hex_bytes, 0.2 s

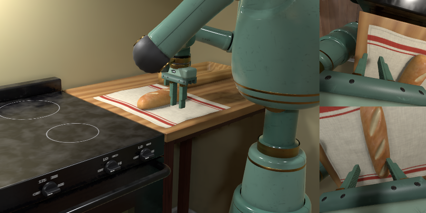R 62 398 1463, 0 100 0, -67 0 74, 69. L 67 410 1281, 0 100 0, -67 0 74, 28. Base. Camera 472, 1 31 95, 100 -2 0

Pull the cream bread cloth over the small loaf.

7466EF7E27FC8087FE702800800800800800800BEC800800800
